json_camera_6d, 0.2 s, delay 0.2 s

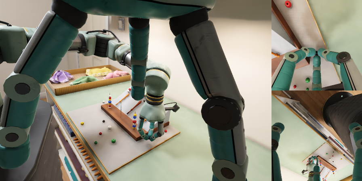R -9 33 141, -7 91 41, -79 -30 54, 142, tips 0 -82 147, 71 41 147, -71 41 147. L 53 173 607, -7 91 41, 71 33 -63, 7, tips 0 11 146, 10 -6 146, -10 -6 146. Base. Camera 448, 7 -91 -41
{"right": {"position": [-0.009, 0.033, 0.141], "rotation": [-0.615, 0.283, -0.736, -0.785, -0.303, 0.540], "gripper": 0.142, "thumb": [0.000, -0.082, 0.147], "index": [0.071, 0.041, 0.147], "middle": [-0.071, 0.041, 0.147]}, "left": {"position": [0.053, 0.173, 0.607], "rotation": [0.705, -0.245, 0.665, 0.706, 0.331, -0.627], "gripper": 0.007, "thumb": [0.000, 0.011, 0.146], "index": [0.010, -0.006, 0.146], "middle": [-0.010, -0.006, 0.146]}, "base": [0.000, 0.000, 0.000]}

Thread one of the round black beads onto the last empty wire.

{"right": {"position": [-0.009, 0.033, 0.141], "rotation": [-0.615, 0.283, -0.736, -0.785, -0.303, 0.540], "gripper": 0.142, "thumb": [0.000, -0.082, 0.147], "index": [0.071, 0.041, 0.147], "middle": [-0.071, 0.041, 0.147]}, "left": {"position": [0.058, 0.094, 0.575], "rotation": [0.668, -0.262, 0.697, 0.741, 0.317, -0.591], "gripper": 0.000, "thumb": [0.000, 0.009, 0.146], "index": [0.008, -0.005, 0.145], "middle": [-0.007, -0.004, 0.145]}, "base": [0.000, 0.000, 0.000]}
